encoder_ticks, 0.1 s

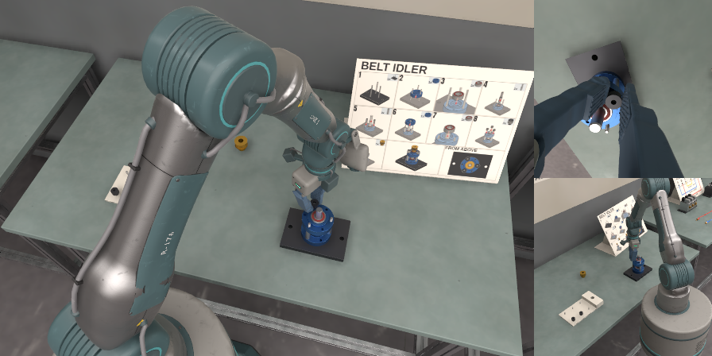R joints 27 34 114 1 31 96, 475 -220 110, 1 0 -100, 83 -55 1, 19. Torso joints 268. Base. Camera -24 -268 938, 53 17 -83, 27 -96 -3
2350,2436,3349,2058,2397,3143,19,268,0,0,2048

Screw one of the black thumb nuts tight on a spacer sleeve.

2350,2436,3345,2045,2402,3297,0,268,0,0,2048
